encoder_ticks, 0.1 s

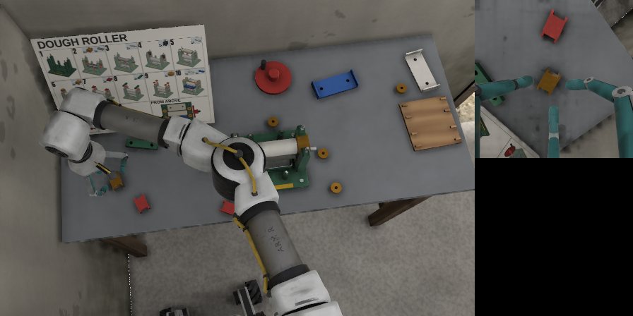R joints 80 2 -86 56 -101 87 136, 587 124 69, -1 -1 -100, -14 99 0, 50, tips 0 -41 200, 23 13 200, -23 13 199. Torso joints 371. Base. Camera 182 -110 1179, 30 -9 -95, -30 -95 0
2963,2070,1070,2689,896,3042,3600,50,0,-41,200,23,13,200,-23,13,199,371,0,0,2048

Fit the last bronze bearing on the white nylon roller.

2960,2073,1069,2694,893,3034,3603,50,0,-41,200,23,13,200,-24,13,199,372,0,0,2048
